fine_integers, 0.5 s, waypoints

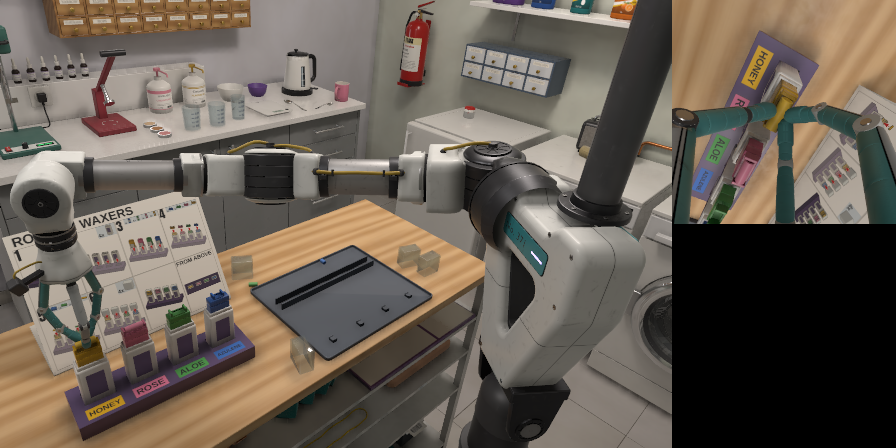R 733 -188 174, 0 -1 -100, 52 -86 1, 5, tips 0 -15 199, 5 4 199, -4 4 199. Base. Camera 395 517 811, -13 -86 -49, -99 11 6
73312,-18805,17395,30198,8381,-103,534,0,-1480,19906,487,408,19898,-431,427,19921,0,0,0

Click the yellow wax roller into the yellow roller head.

73297,-18817,16981,30198,8379,-96,32,0,-461,19573,-519,-348,19403,655,-345,19391,-7,-21,3
